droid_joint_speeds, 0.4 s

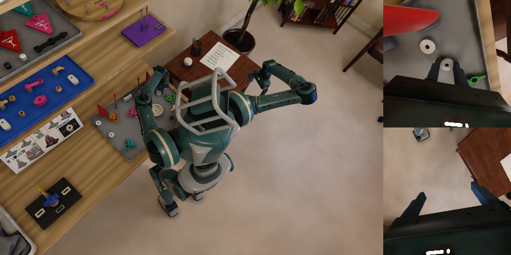R joints 44 137 -67 126 111 -62 90, 169 -518 226, 0 0 -100, 99 -17 0, 110. L joints 73 -12 -98 38 -97 75 27, 529 -69 26, 0 0 -100, -42 -91 0, 31. Torso joints 371. Base. Camera -331 508 1553, 31 -36 -88, -54 -83 15

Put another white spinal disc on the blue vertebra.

[0.00, 0.00, 0.00, 0.00, 0.00, 0.00, 0.00, 0.00, 0.26, 0.75, 0.05, 1.24, 0.02, 0.18, 0.59, 1.00, 0.000, 0.000, 0.000, 0.000]
